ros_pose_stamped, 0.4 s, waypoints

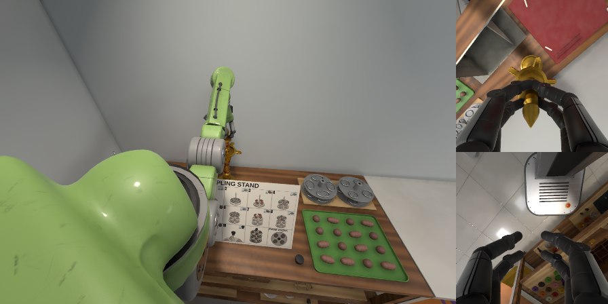R 192 -176 808, 0 0 -100, 0 100 0, 29, tips 18 -23 147, 18 23 146, -18 23 146, -18 -23 147. L 489 579 1165, 0 0 -100, 1 100 0, 0, tips 18 4 145, 18 -5 145, -18 -18 146, -18 16 146. Base. Head 50 42. Camera 86 66 1655, 48 57 -67, 77 -64 0
right_pose: {position: {x: 0.1922, y: -0.1761, z: 0.8078}, orientation: {x: 0.000, y: -1.000, z: 0.000, w: 0.001}}
right_gripper: {position: 0.0294}
right_thumb: {thumb_x: 0.0184, thumb_y: -0.0228, thumb_z: 0.1466}
right_index: {index_x: 0.0184, index_y: 0.0226, index_z: 0.1463}
right_middle: {middle_x: -0.0184, middle_y: 0.0226, middle_z: 0.1463}
right_ring: {ring_x: -0.0184, ring_y: -0.0226, ring_z: 0.1466}
left_pose: {position: {x: 0.4893, y: 0.5788, z: 1.1646}, orientation: {x: -0.007, y: -1.000, z: -0.002, w: 0.000}}
left_gripper: {position: 0.0000}
left_thumb: {thumb_x: 0.0185, thumb_y: 0.0043, thumb_z: 0.1446}
left_index: {index_x: 0.0184, index_y: -0.0049, index_z: 0.1447}
left_middle: {middle_x: -0.0184, middle_y: -0.0185, middle_z: 0.1459}
left_ring: {ring_x: -0.0184, ring_y: 0.0161, ring_z: 0.1460}
base: {forward: 0.0000, left: 0.0000, turn_left: 0.000}
head: {pan: 0.871, tilt: 0.733}

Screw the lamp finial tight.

right_pose: {position: {x: 0.1923, y: -0.1760, z: 0.8080}, orientation: {x: 0.000, y: -1.000, z: 0.000, w: 0.001}}
right_thumb: {thumb_x: 0.0184, thumb_y: -0.0230, thumb_z: 0.1466}
right_index: {index_x: 0.0184, index_y: 0.0228, index_z: 0.1463}
right_middle: {middle_x: -0.0184, middle_y: 0.0228, middle_z: 0.1463}
right_ring: {ring_x: -0.0184, ring_y: -0.0227, ring_z: 0.1465}
left_pose: {position: {x: 0.4890, y: 0.5813, z: 1.1653}, orientation: {x: -0.072, y: -0.997, z: -0.001, w: 0.001}}
left_thumb: {thumb_x: 0.0185, thumb_y: -0.0209, thumb_z: 0.1271}
left_index: {index_x: 0.0184, index_y: 0.0312, index_z: 0.1177}
left_middle: {middle_x: -0.0184, middle_y: 0.0234, middle_z: 0.1204}
left_ring: {ring_x: -0.0184, ring_y: -0.0245, ring_z: 0.1197}
base: {forward: 0.0001, left: 0.0000, turn_left: 0.000}
